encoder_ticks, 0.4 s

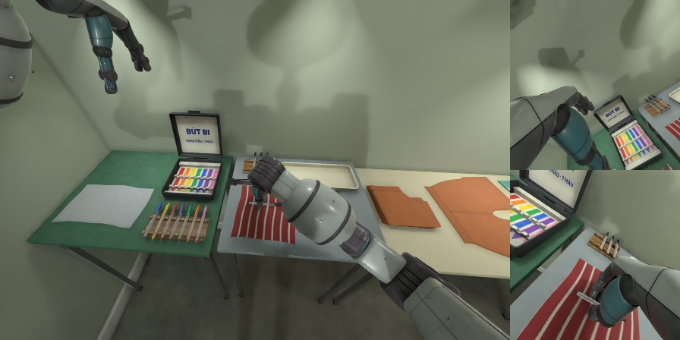R joints 59 22 -54 110 20 -98 58, 637 18 23, -17 0 -99, 99 -3 -17, 15, tips 21 40 153, 30 76 155, 6 75 154. L joints 85 52 -20 116 61 -112 35, 656 344 482, 0 0 -100, -100 0 0, 119, tips 21 14 152, 30 -130 154, 6 -130 154. Torso joints 478. Base. Camera 197 6 643, 70 5 -71, 7 -100 0
2724,2299,1433,3301,2273,935,2713,15,21,40,153,30,76,155,6,75,154,3015,2635,1818,3365,2747,770,2449,119,21,14,152,30,-130,154,6,-130,154,478,0,0,2048

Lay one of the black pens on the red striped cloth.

2741,2298,1443,3312,2295,920,2691,15,21,40,153,30,75,155,6,75,154,3015,2635,1818,3365,2747,770,2449,119,21,14,152,30,-130,154,6,-130,154,478,0,0,2048
